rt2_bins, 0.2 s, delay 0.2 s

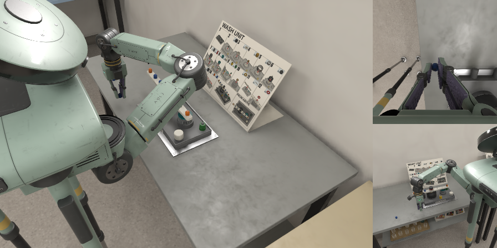R 399 417 68, 0 0 -100, 100 -1 0, 14. Base. Camera 155 -573 824, 36 63 -69, 87 -50 0

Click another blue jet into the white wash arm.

0 121 93 139 128 128 128 236 128 128 128
